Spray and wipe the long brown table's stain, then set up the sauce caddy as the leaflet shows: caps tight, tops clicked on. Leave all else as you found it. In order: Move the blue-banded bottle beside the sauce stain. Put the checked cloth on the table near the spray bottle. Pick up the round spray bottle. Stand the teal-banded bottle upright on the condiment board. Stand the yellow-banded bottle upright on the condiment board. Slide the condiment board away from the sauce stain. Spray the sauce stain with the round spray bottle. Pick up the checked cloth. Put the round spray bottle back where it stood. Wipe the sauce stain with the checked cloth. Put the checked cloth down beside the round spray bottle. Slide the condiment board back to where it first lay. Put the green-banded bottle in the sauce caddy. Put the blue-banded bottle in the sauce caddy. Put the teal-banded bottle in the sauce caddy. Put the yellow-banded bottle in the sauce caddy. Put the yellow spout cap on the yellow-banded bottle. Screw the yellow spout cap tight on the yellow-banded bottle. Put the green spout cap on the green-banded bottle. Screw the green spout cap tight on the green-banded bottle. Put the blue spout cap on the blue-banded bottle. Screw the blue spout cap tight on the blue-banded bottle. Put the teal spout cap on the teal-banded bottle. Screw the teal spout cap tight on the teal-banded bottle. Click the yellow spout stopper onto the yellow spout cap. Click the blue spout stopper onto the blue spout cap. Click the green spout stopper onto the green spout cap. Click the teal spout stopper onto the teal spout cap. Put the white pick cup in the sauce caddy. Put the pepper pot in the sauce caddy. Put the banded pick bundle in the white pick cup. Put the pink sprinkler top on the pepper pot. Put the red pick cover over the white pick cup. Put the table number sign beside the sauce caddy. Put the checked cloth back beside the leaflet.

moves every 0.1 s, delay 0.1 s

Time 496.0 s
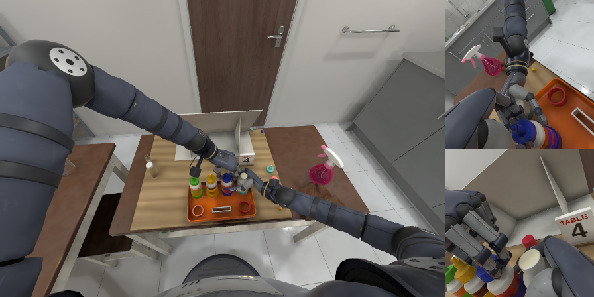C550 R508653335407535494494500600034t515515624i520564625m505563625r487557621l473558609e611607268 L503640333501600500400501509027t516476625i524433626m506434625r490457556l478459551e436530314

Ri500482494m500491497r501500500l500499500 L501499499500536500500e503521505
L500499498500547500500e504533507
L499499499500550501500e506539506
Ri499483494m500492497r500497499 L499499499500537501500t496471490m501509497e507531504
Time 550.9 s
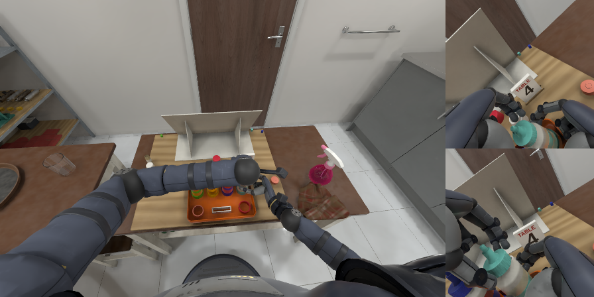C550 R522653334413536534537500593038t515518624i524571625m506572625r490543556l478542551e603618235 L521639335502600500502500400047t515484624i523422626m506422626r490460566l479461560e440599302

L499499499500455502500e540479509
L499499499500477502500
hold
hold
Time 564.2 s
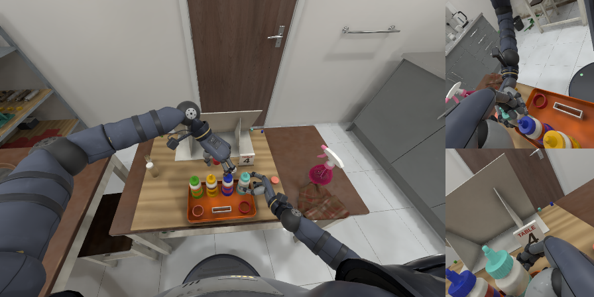C550 R522653334413536534537500593038t515518624i523570625m506571625r490543556l478542551e603618235 L492625334500600500410500545058t515490625i523417625m506417625r490459566l479461559e409573307

L451505501500469500500
L451505501500469500500
L452505500500469500500
L452504500500468500500i500499500m500499500
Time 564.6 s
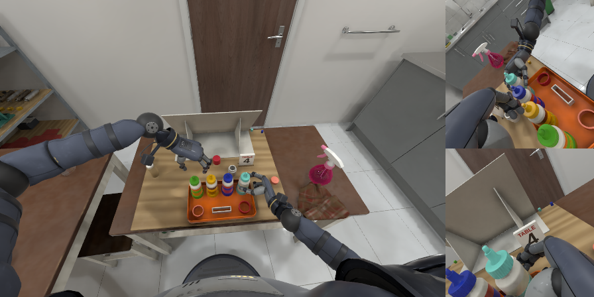C550 R522653334413536534537500593038t515518624i523570625m506571625r490543556l478542551e603618235 L471627334500600501400500500058t515490625i523417625m506417625r490459566l479461559e387571291

L451504500500468500500
L451505500499469500500e471487460
L452505501499469501500e476488462
L452504502500469501500e480492462
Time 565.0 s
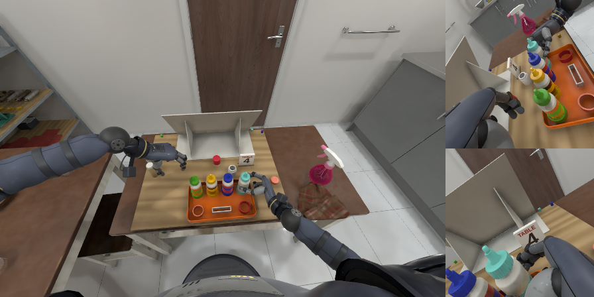C550 R522653334413536534537500593038t515518624i523570625m506571625r490543556l478542551e603618235 L450629335500600500411500454059t515490625i524416625m506416625r490459566l479461559e372567274

L452505500500469500500e483492463
L451505500500469500500t500501500
L451505501500468500500
L456508501500471501500
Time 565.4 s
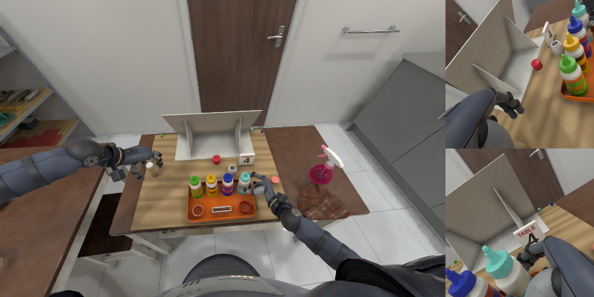C550 R522653334413536534537500593038t515518624i523570625m506571625r490543556l478542551e604618235 L429631335500600500441500419059t515490625i523416625m506416625r490459566l479461559e365563258

L464515500500476501500
L475517500500483500500
L488510500500492500500
hold
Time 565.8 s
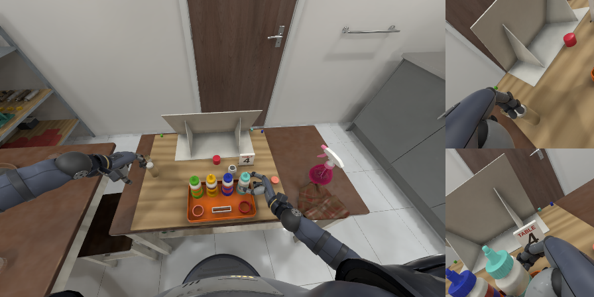C550 R522653334413536534537500593038t515518624i523570625m506571625r490543556l478542551e604618235 L415636335500600500469500405060t515490625i523416625m506416625r490459566l479461559e363563250

hold
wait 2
Rt499517496i499492498m500493498
Rt500502500i500499500m500499500
Rt500499500i500501500m500501500
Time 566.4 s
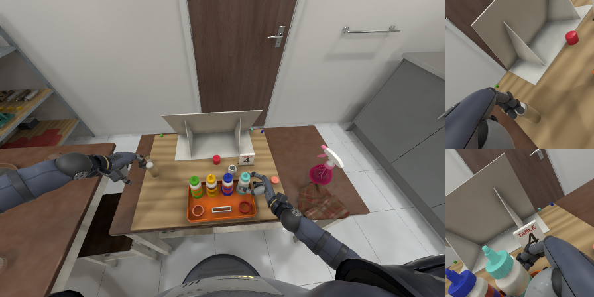C550 R522653334413536534537500593038t515518624i523571625m506572625r490543556l478542551e604618235 L415636335500600500469500405060t515490625i523416625m506416625r490459566l479461559e363563250

Rt500498500i500503500m500502500
Rt500497500i500504500m500504500 L500500500
Rt500494500i500507500m500507500r500499502l500499501
Rt500488500i500514500m500515500r500499504l500498503
Rt500482500i500521500m500520500l501498506
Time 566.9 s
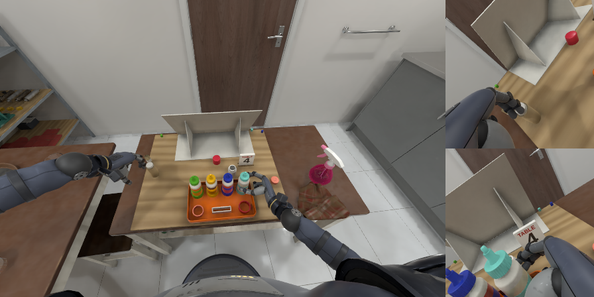C550 R522653334413536534537500593048t515513624i523576625m506577625r490542556l478542551e603618235 L415636335500600500469500405060t515490625i523416625m506416625r490459566l479461559e363563250

Rt500487500r500499506l500500504
Rl500500503
Rr500499505l500500502
Rr500500502
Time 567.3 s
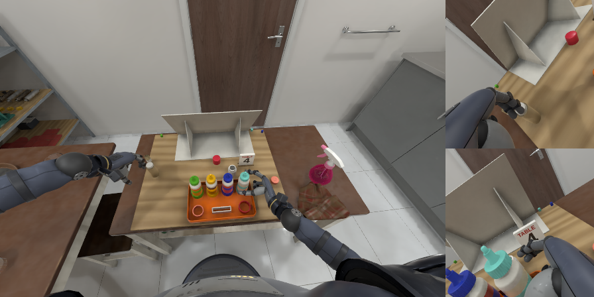C550 R522653334413536534537500593084t515497625i523596626m506596625r490541563l478540557e603618235 L415636335500600500469500405060t515490625i523416625m506416625r490459566l479461559e363563250

Rr500500502l501500501
Rl501500501
R505499498
R514496494l500499501
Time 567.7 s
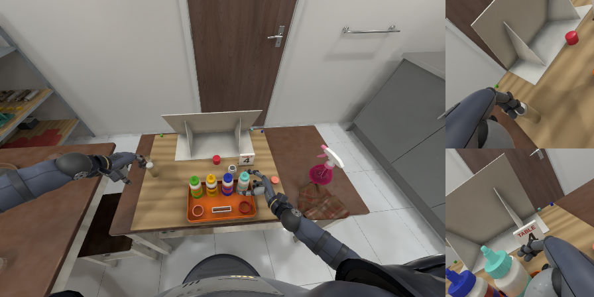C550 R522653334413536534537500593085t515497624i523597626m506597625r490540566l479540559e603618235 L415636335500600500469500405060t515490625i523416625m506416625r490459566l479461559e363563250

R522494491
R525493490
R522490491501498498500t500502500i500499500m500498500
R516487493502494493500t500509501i500496500m500495500r500500499l501500499
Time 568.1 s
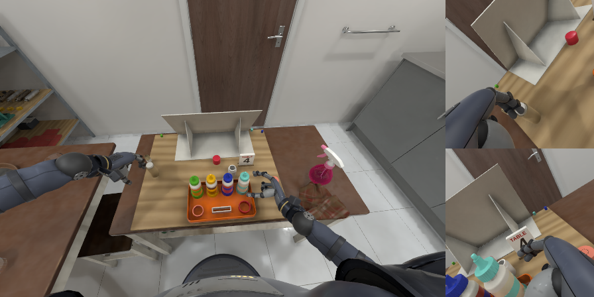C550 R531650331413536534537500593085t515497624i523597626m506597625r490540566l478539559e608613230 L415636335500600500469500405060t515490625i523416625m506416625r490459566l479461559e363563250

R512487495503489487500t500504500i500496500r501500500l501500500
R512494495504486483500t500504500i500498500r500500499
R511500495504487485500t500512500i500494501m500493500r500500498l500500498
Rt500501500i500499500m500498500r499500500l500500501
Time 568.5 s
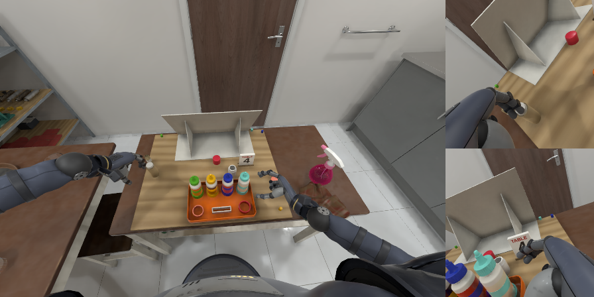C550 R537647328417552522520490597074t515503625i523593626m506592625r490540565l479539559e621600236 L415636335500600500469500405060t515490625i523416625m506416625r490459566l479461559e363563250

R501500498500498498500t500496499m500502500r500500501l500500501
Rt500493499m500504500
hold
R503501499501497497500t500502500m500499500
